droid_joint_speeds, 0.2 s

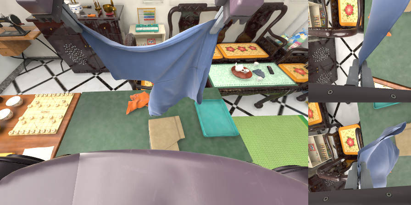R joints 155 37 -113 104 -84 28 63, 491 -168 1470, 47 0 -88, -88 1 -47, 3. L joints 167 46 -129 107 -80 31 52, 487 256 1468, 47 0 -88, -88 0 -47, 4. Torso joints 915. Base. Head 2 58. Camera 125 3 1612, 53 2 -85, 4 -100 0

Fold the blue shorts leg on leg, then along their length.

[0.00, 0.00, 0.00, 0.00, 0.00, 0.00, 0.00, 1.00, 0.00, 0.00, 0.00, 0.00, 0.00, 0.00, 0.00, 0.94, 0.000, 0.000, 0.000, 0.00, 0.00, 0.00]
